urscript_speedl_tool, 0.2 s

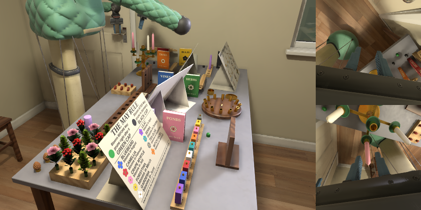R -138 366 2009, -26 96 -6, 23 0 -97, 31. L -367 459 2285, 1 100 0, 96 -1 28, 36. Base. Camera 750, 0 47 88, 100 0 0

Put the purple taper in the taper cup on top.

speedl(in_tool([0.260, 0.055, -0.072, 0.00, 0.10, 0.00]), a=5) # right
rq_move(182) # right
speedl(in_tool([-0.005, 0.003, -0.001, 0.00, 0.00, 0.00]), a=5) # left
rq_move(172) # left
set_base([0.000, 0.000, 0.00])
